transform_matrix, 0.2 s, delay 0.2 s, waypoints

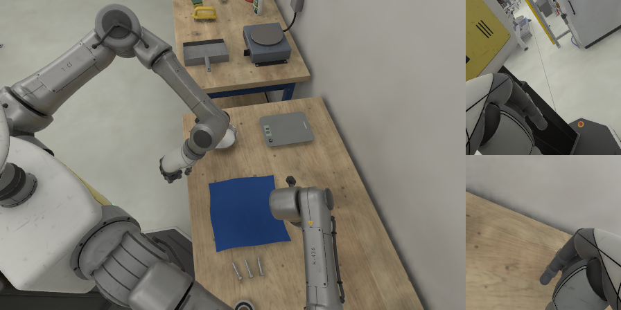R 441 -515 1026, 1 -1 -100, 36 -93 2, 21, tips 14 25 134, 16 77 136, 6 47 80, -11 43 71. L 328 -74 1090, -1 3 -100, 80 -60 -3, 22, tips 14 -24 134, 16 -77 135, 7 -47 81, -11 -44 72. Camera 140 -428 1807, 42 30 -86, 58 -82 0
right matrix: 0.934 0.356 0.009 0.441 0.357 -0.934 -0.013 -0.515 0.004 0.015 -1.000 1.026; gripper: 0.021; thumb: 0.014 0.025 0.134; index: 0.016 0.077 0.136; middle: 0.006 0.047 0.080; ring: -0.011 0.043 0.071
left matrix: 0.599 0.801 -0.014 0.328 0.801 -0.598 0.029 -0.074 0.015 -0.029 -0.999 1.090; gripper: 0.022; thumb: 0.014 -0.024 0.134; index: 0.016 -0.077 0.135; middle: 0.007 -0.047 0.081; ring: -0.011 -0.044 0.072

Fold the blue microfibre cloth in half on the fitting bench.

right matrix: 0.996 0.085 0.003 0.440 0.085 -0.996 -0.018 -0.512 0.001 0.018 -1.000 0.997; gripper: 0.022; index: 0.017 0.077 0.135
left matrix: 0.332 0.943 -0.023 0.291 0.943 -0.332 0.007 -0.123 -0.001 -0.024 -1.000 1.051; thumb: 0.015 -0.025 0.134; index: 0.017 -0.078 0.136; middle: 0.006 -0.047 0.081; ring: -0.011 -0.044 0.071
